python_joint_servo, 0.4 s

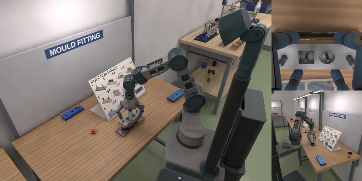R joints 78 -99 20 108 0 52 -6, 443 -31 928, 0 0 -100, 89 45 1, 93, tips 0 -56 157, 55 0 157, 0 56 157, -55 0 157. Torso joints 589. Base. Camera 42 817 1819, 32 -74 -59, -92 -39 -1
arm.servo_j([1.370, -1.728, 0.345, 1.880, -0.003, 0.911, -0.102])
arm.gripper.move(0.093)
arm.move_thumb(0.000, -0.056, 0.157)
arm.move_index(0.055, 0.000, 0.157)
arm.move_middle(0.000, 0.056, 0.157)
arm.move_ring(-0.055, 0.000, 0.157)
torso.move(0.589)
base.move(0.000, 0.000, 0.000)

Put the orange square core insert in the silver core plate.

arm.servo_j([1.393, -1.777, 0.197, 1.898, -0.005, 0.809, -0.100])
arm.gripper.move(0.072)
arm.move_thumb(0.000, -0.044, 0.157)
arm.move_index(0.044, 0.000, 0.157)
arm.move_middle(0.000, 0.044, 0.157)
arm.move_ring(-0.044, 0.000, 0.157)
